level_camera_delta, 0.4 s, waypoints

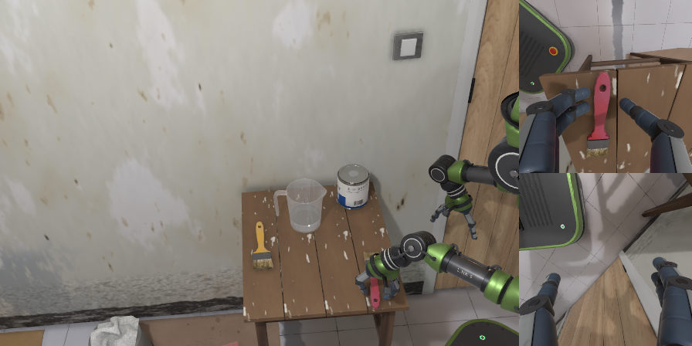R 553 1428 1341, 0 100 0, -73 0 68, 126, tips 0 -75 146, 12 74 147, -12 74 147. L 218 1302 987, -13 99 8, -99 -13 11, 41, tips 0 28 144, 12 -30 146, -12 -29 146. Camera 2058, -6 64 76, 100 9 0

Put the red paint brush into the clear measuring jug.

R500500500 L501520500491500486509t500506501i500496501m500496501
